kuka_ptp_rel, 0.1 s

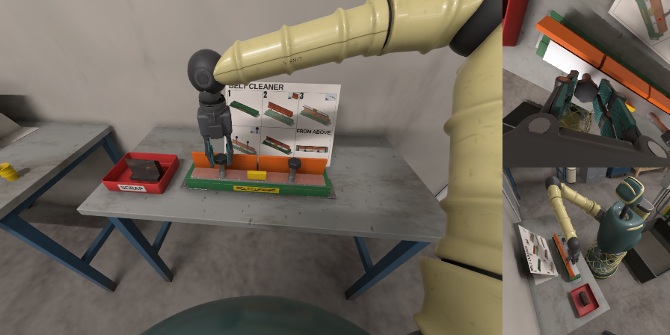R joints 129 26 70 115 122 75 75, 576 39 942, 0 0 -100, 7 -100 0, 37. Torso joints 431. Camera 134 -9 1287, 74 -7 -67, -10 -99 0

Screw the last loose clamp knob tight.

GRIP(0.2)
